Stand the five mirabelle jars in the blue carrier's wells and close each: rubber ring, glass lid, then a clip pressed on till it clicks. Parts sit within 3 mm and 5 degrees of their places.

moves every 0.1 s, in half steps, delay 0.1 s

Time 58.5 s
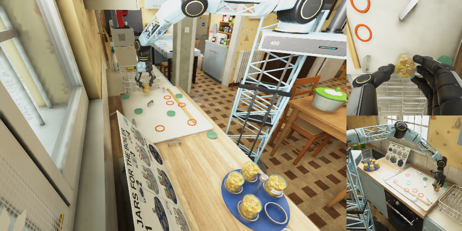C535 R454625526500600500405500468053t500464676i530530678m500540679r470529677e527493461

R545440444m500488498e514432430
R564440418t500507499m500487498r500499500
R577452405502496499500t500509498i500499500m500487498
R586468404501490497500e537426408
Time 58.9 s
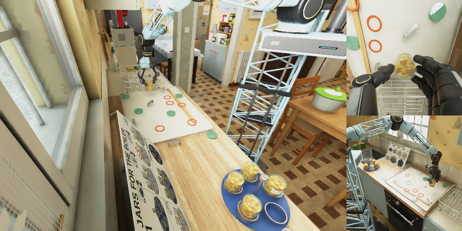C535 R464613513499600500406499467053t500463676i530531678m500539679r470530677e530479448

R587476403501486497500i500498500m500486498r500498500e541434413
R587480401499484498500m500488498r500499500e546434422
R588480400499482498500e548436427
R589480402501482497500t500507499i500501500m500489498r500501500
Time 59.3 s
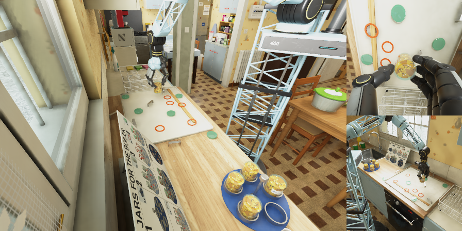C535 R482608492498600500410498457053t500464676i530529678m500540679r470528677e539463430

R587482401501480497500t500506499
R587484401498478496500m500490498r500502500e555442442
R587482403498476496500t500505499i500501500e558446445
R587482401499474498500e562446447
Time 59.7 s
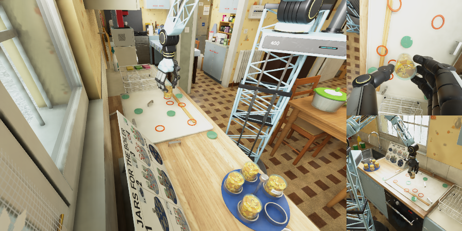C535 R500605471499600500417499444053t500463676i530530678m500540679r470530677e550449416

R587482401499474498500t500506499m500488498e563446451
R587484401499474498500t500507498r500499500e565448455
R585484402499472498500t500508498i500499499m500487497e567452458
R582484401499472498500e569454459
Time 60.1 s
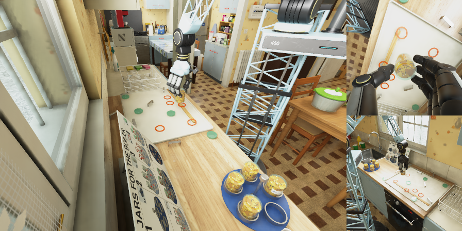C535 R518602449499600499430499429053t500463676i530531678m500539679r470530677e564437406

R582484401500472500500e570458461
R584486400500472500500
R584486400499472498500
R579486400499470498500e574470464
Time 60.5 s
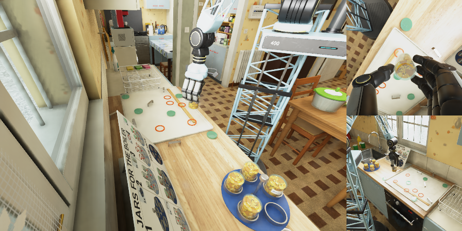C535 R536598428499600499446498416053t500463676i530530677m500539679r470529677e579427398

R579486400499470498500e577474462
R580488397499472498500e578476464
R579488398499474498500e578480464
R576490397499474498500e583484464
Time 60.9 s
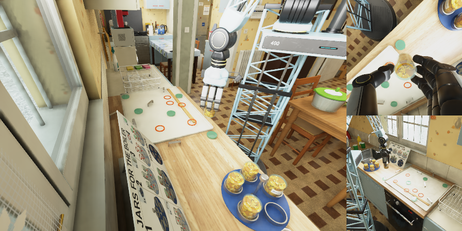C535 R553596405500600499465499406053t500463676i530530677m500539679r470529677e595421390

R575490395498474501500e585488465
R574492393498474501500
R573492391499476498500
R572494392499478498500e589506464
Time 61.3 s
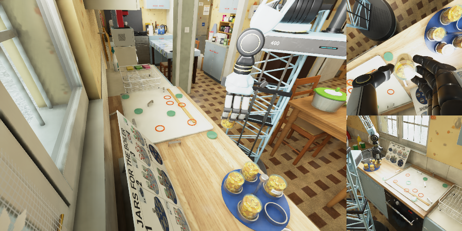C535 R569594382500600498484498401053t500463676i530530677m500539679r470529677e613419382

R569498391498478501500e592510465
R568500390498480501500
R565500389500482500500
R560502387497484499500
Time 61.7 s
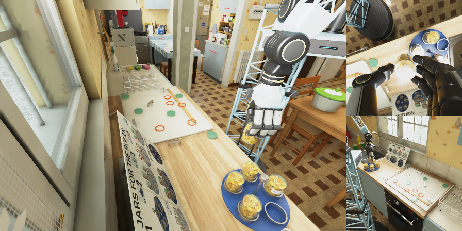C535 R583594358500600498499498400053t500463676i530530677m500539679r470529677e633421373

R557510384497486499500e573536467
R552516384498490501500
R547524382
R536534382
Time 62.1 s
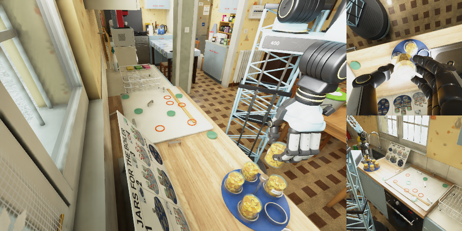C535 R595597333500600498508498400053t500463676i530530677m500539679r470529677e650429365

R515552390e527584454
R498568400497500499500
R483580429
R469580461
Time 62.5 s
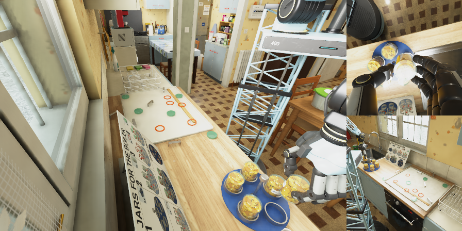C535 R598609310501600499509499400053t500463676i530530677m500539679r470529677e657447356

R469564490e466554478
R479544503e476536487
R492522506e484516494
R495508504e488502499
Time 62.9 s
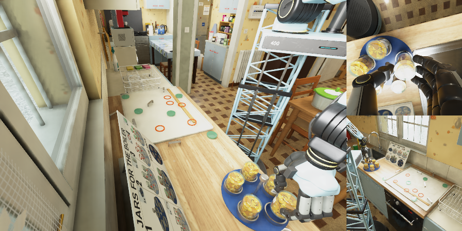C535 R594622308501600498509498400053t500463676i530530677m500539679r470529677e651460350

R495500503e494498501
Re496496502
hold
hold
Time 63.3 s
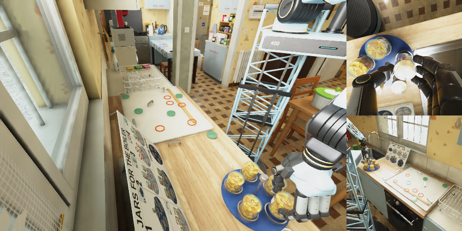C535 R593623308501600497508497400053t500463676i530530677m500539679r470529677e650461350

hold
hold
R499500503
hold
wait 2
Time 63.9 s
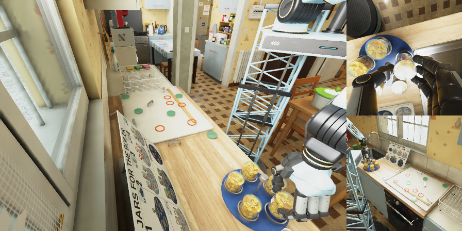C535 R593623308501600497508497400053t500463676i530530677m500539679r470529677e649461350

R500506500
R500516500
R498524501
R497524499
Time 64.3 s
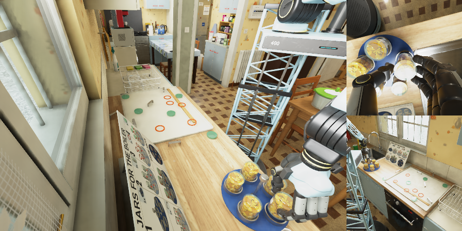C535 R593625309501600497508497400053t500463676i530530677m500539679r470529677e649462350

R500522500
R500520500
R500516500
R500512500t500506499m500490498
